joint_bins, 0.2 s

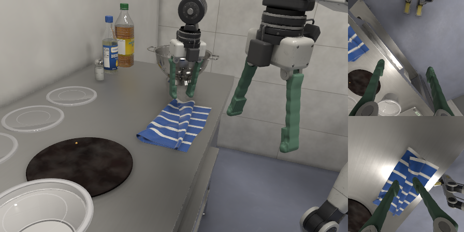R joints 132 56 -119 109 -74 0 55, 509 -434 80, 2 -5 -100, -100 7 -3, 40. L joints 132 -7 -104 68 -81 19 164, 585 -28 184, 0 0 -100, 0 100 0, 124. Torso joints 458. Camera 949 301 421, -44 -78 -45, -88 46 7

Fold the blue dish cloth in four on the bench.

125 137 129 129 128 128 163 82 127 128 128 128 128 128 128 255 129
